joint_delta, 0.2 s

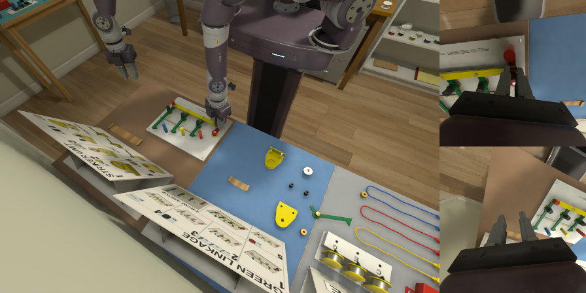R joints 43 27 46 80 0 27 -74, 348 -454 170, 0 0 -100, -52 85 0, 30. L joints -48 64 11 103 -3 2 34, 297 -71 50, 0 0 -100, 29 96 0, 15. Torso joints 841. Base. Camera 742 232 727, -44 -30 -85, -53 85 -3

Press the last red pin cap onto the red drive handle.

R500501500499500500500500 L499498499502503501499485 B500500500
